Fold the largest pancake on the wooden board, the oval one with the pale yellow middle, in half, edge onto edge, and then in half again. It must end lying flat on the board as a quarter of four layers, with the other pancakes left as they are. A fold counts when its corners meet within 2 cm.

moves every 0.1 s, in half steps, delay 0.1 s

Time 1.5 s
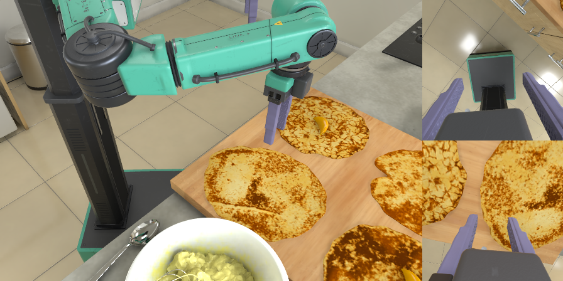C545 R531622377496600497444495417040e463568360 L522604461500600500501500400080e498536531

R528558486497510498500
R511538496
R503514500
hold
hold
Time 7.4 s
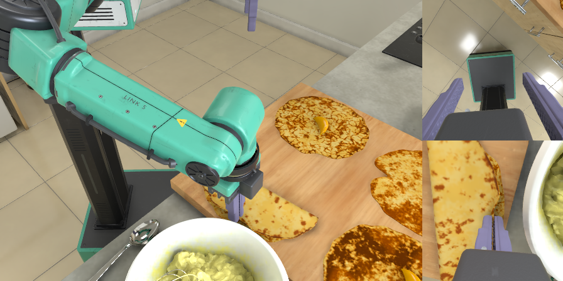C545 R510633341505600507438509422002e440552357 L522604461500600500501500400080e498536531

R499498502501500498500
R499498502501500498512
hold
hold
hold
R496498502496500502500
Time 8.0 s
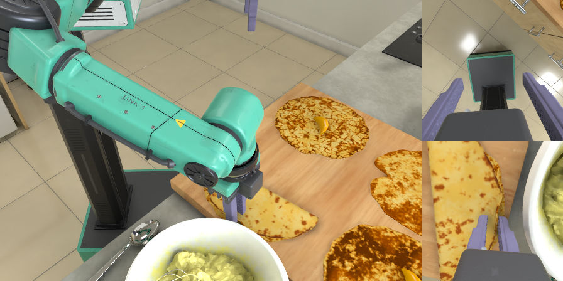C545 R510633341506600508438510422014e440552357 L522604461500600500501500400080e498536531

R494496501483500513500
R493492500473498520504
R493476512477500511500
R492460531488500496507
R485458554489500484500
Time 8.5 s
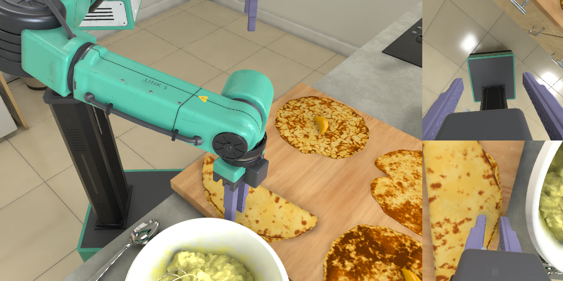C545 R509631342497600493438493422018e441552357 L523604461500600500501500400080e498536531

R477468572489498477505e443454517
R472480581487498473500e439460522
R471490583487498473505e442464524
R472500581489498472500e451468526
R472508579489500474500e463476523
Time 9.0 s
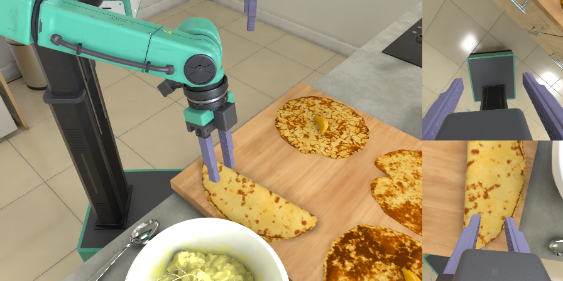C545 R503624360518597481438496422033e426540362 L522603461500600500501500400080e498536531

R478514563495500484500
R484518543500498493500
R490512520
R498502506502500501503
hold
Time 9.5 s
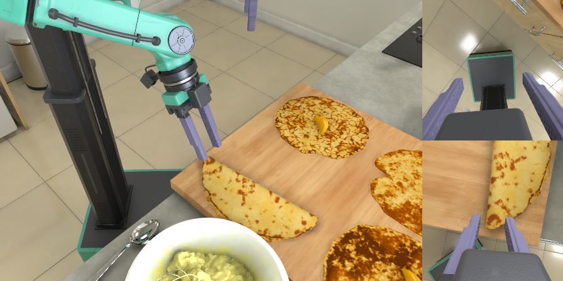C545 R499628374531592476439501421033e422537365 L522604461500600500501500400080e498536531

R498498503
hold
hold
hold
hold
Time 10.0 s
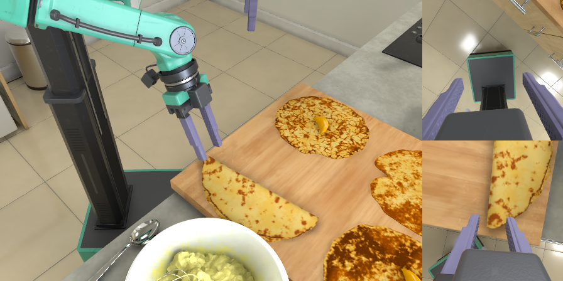C545 R499628374530592477438500421036e422537365 L522604461500600500501500400080e498536531

R498512499496500495500
R498526499493500492500
R497528500
R497524500
hold
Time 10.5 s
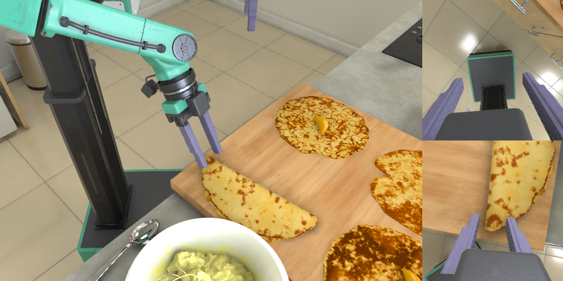C545 R499633374533591474438500421036e424538364 L522604461500600500501500400080e498536531

R498502503
R498498503
R498498503500500500465
hold
hold
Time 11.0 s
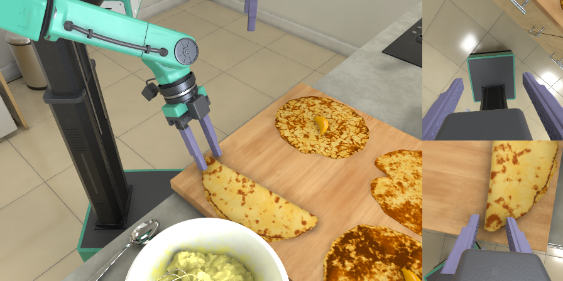C545 R499634374533591474438500421036e425539363 L522604461500600500501500400080e498536531

hold
hold
hold
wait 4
R504480495504500508500
R510462490509500514500
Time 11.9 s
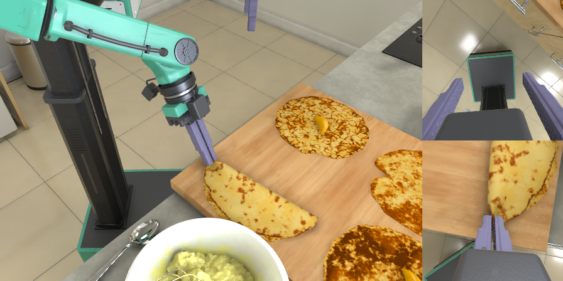C545 R499634374533591474438500421003e425539363 L522604461500600500501500400080e498536531

R519456484513500517500
R529456477514500515500
R541460468514500515500
R550464462513500517500
R555472459513500517500
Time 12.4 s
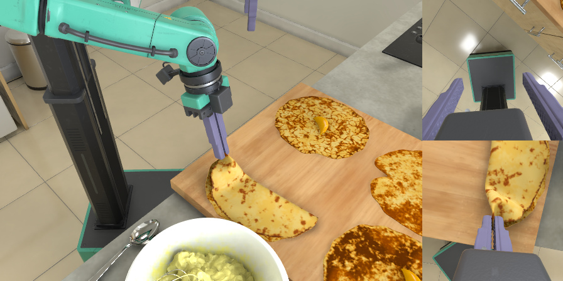C545 R506623368519597485438500421003e428541362 L522604461500600500501500400080e498536531

R558478456511500516500
R559486454511500516500
R557492453511500516500
R553502455510502517500
R548512458508502516500e596576518
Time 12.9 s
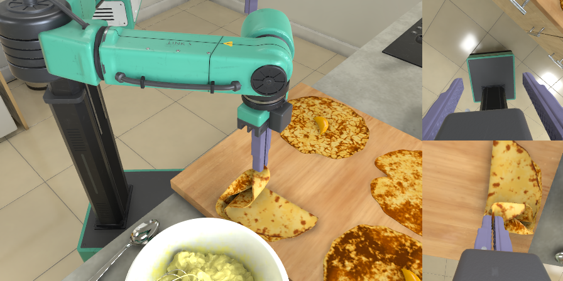C545 R522618355503600499439501421003e448558357 L522604461500600500501500400080e498536531

R541520468508500516500e593550529
R535524473508500516500
R524532481508500516500
R513534489507500515500
R505520494501500508500
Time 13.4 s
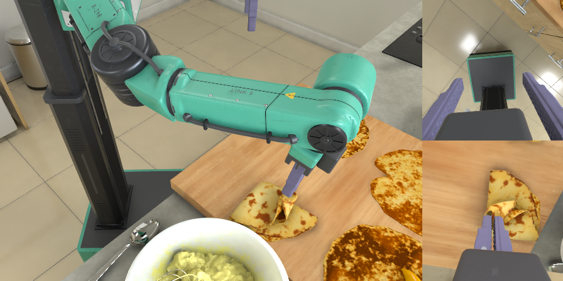C545 R533625347487598513438502421003e473571365 L522604461500600500501500400080e498536531

hold
hold
hold
hold
hold
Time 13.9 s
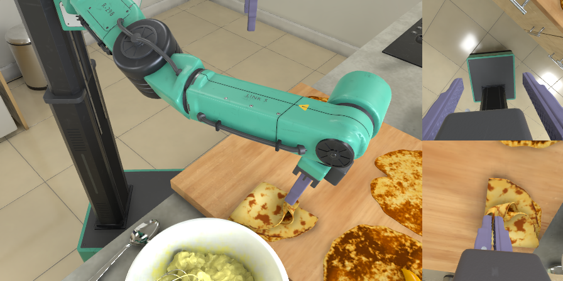C545 R534627346483598514438500421003e478570368 L522603461500600500501500400080e498536531

Re506492502
R499498502
R497496500500500500500
Re506492502
hold
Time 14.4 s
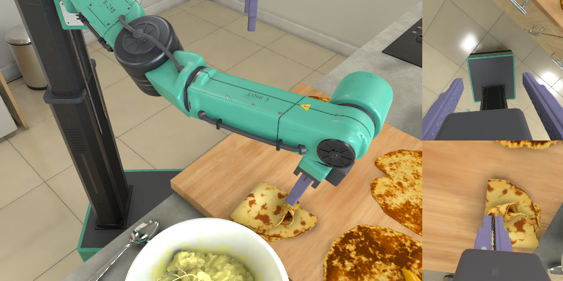C545 R534627346483598514438500421003e478569368 L522604461500600500501500400080e498536531

R498498503
hold
hold
hold
R495498504
hold
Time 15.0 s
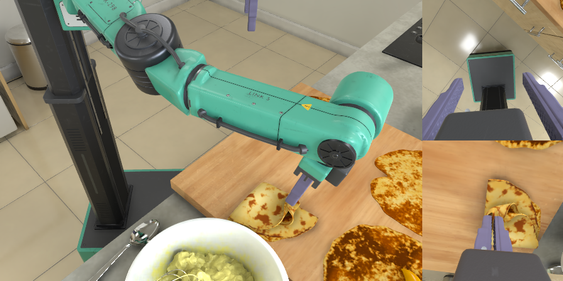C545 R534628346483598514438500421003e478568368 L522604461500600500501500400080e498536531

hold
hold
R504496498497508500500
R510496493497514500500
R508498496497510500500
R501498498497504500519
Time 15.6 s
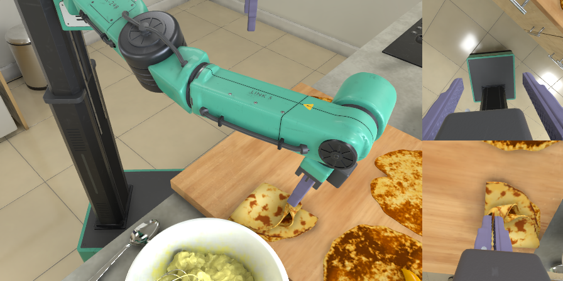C545 R535627345483598514434499425003e480568369 L522604461500600500501500400080e498536531

hold
hold
hold
R498496503498500499500
R504480498495506496500
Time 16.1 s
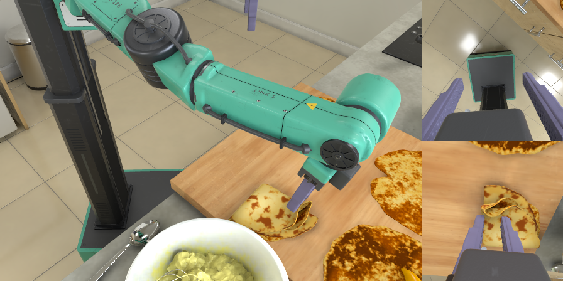C545 R536627344483598513433498426022e481567370 L522604461500600500501500400080e498536531

R510460493493510492500
R514446491488510486500
R514446491486506482500
R508466493491502488500
hold
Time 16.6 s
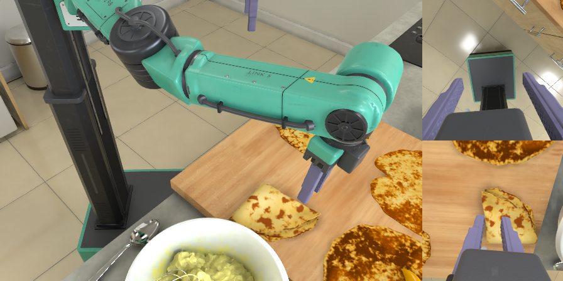C545 R539618342493600505428499430022e477565366 L522604461500600500501500400080e498536531

hold
R498498503
hold
R495494504498500499516
R488478513498500496500
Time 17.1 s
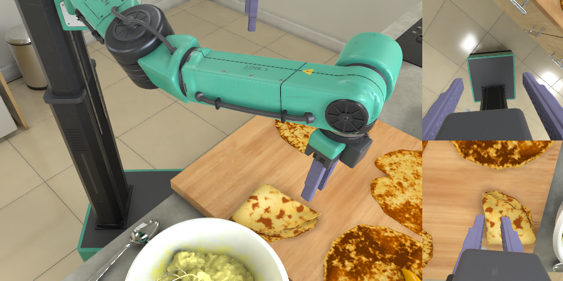C545 R540616341494600505428499431022e476564366 L522604461500600500501500400080e498536531

R479460522498500496540
R469446532496500495527
R466440539495500494518
R467450535496500495500
R474464528500500497500
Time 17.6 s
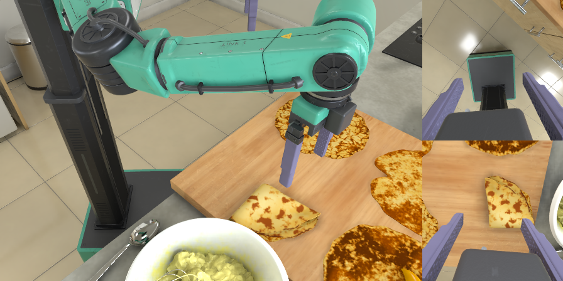C545 R534606347499600500428500431080e466563361 L522604461500600500501500400080e498536531

R487482515
R495494506500500500500
hold
hold
hold
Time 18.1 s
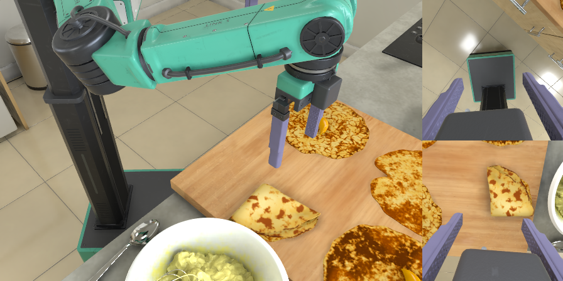C545 R531601351501600499428500431080e462562359 L522604461500600500501500400080e498536531

hold
hold
R497498500
hold
hold
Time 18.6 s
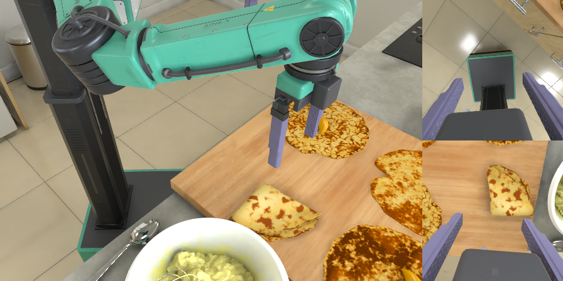C545 R531601351500600500428500431080e462562359 L522604461500600500501500400080e498536531

hold
hold
hold
R498498503
hold
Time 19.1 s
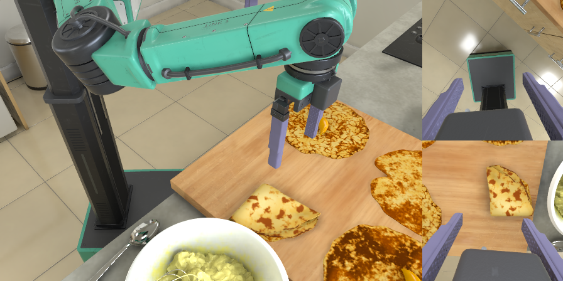C545 R531601351500600500428500431080e462562359 L522604461500600500501500400080e498536531

hold
hold
hold
hold
hold
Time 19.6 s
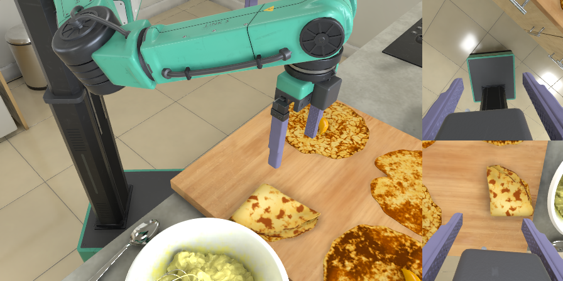C545 R531601351500600500428500431080e462562359 L522604461500600500501500400080e498536531

done
